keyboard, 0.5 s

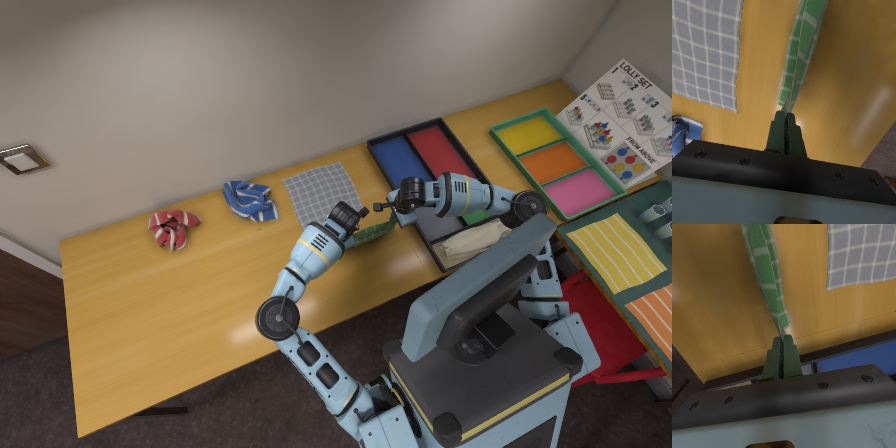R 236 1015 553, -5 99 13, -40 -14 90, 3. L 44 1015 469, -6 99 13, 40 14 -91, 2. Base. Camera 1943, 4 89 46, 100 -4 0

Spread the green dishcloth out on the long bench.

R> d14 f26 s28 i8 j4 x1 L> d12 f26 s30 i8 j4 x1
